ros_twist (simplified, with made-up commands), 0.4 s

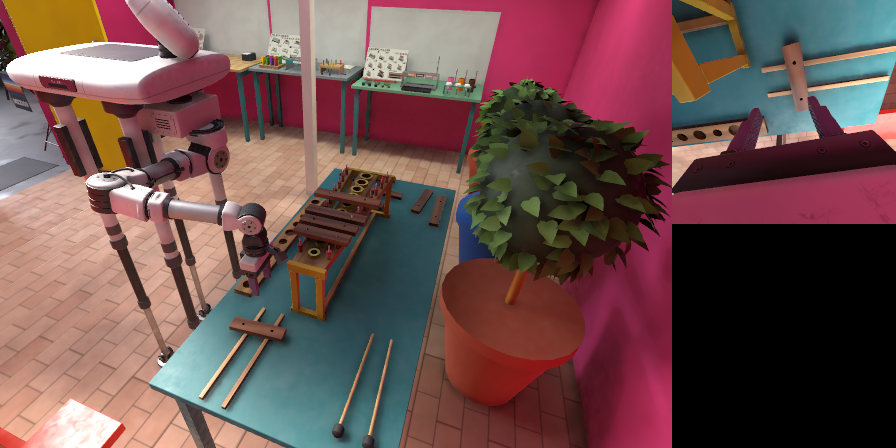R 567 -262 192, 0 0 -100, 7 -100 0, 64. Base. Camera 1027 -891 933, -28 77 -58, 93 36 1

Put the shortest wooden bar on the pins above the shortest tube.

twist: {linear: {x: -0.035, y: -0.068, z: -0.224}, angular: {x: -0.01, y: 0.01, z: 0.01}}
gripper: {position: 0.064}
cmd_vel: {linear: {x: 0.000, y: 0.000}, angular: {z: 0.000}}
